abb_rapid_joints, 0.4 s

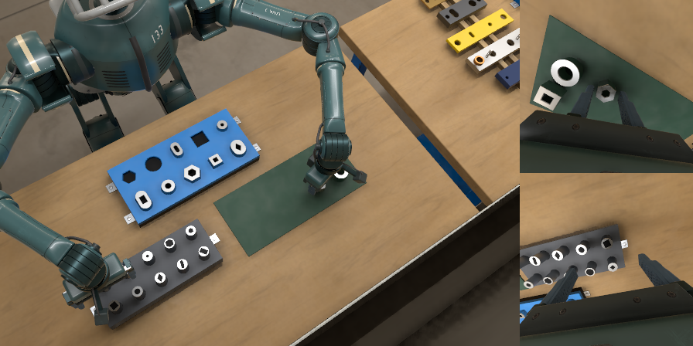R joints 106 43 -96 69 -81 98 -154, 556 -309 132, 0 0 -100, 1 -100 0, 110. L joints 97 39 -100 72 -83 86 -131, 564 266 31, -1 0 -100, 30 -95 0, 45. Torso joints 255. Base. Camera 882 -210 1253, -31 27 -91, 53 84 6
T_ROB_R: MoveAbsJ [105.8,42.7,-96.4,69.4,-80.6,98.4,-153.7], vmax, fine, tool0;
T_ROB_R: g_MoveTo 110.0;
T_ROB_L: MoveAbsJ [96.9,39.1,-100.1,72.0,-82.8,86.4,-130.6], vmax, fine, tool0;
T_ROB_L: g_MoveTo 44.6;
Set_torso [254.9];
Set_base [0.0,0.0,0.0];

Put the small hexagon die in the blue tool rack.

T_ROB_L: MoveAbsJ [96.9,39.1,-100.1,72.0,-82.8,86.4,-130.5], vmax, fine, tool0;
T_ROB_L: g_MoveTo 6.4;
Set_base [-0.2,0.1,0.0];
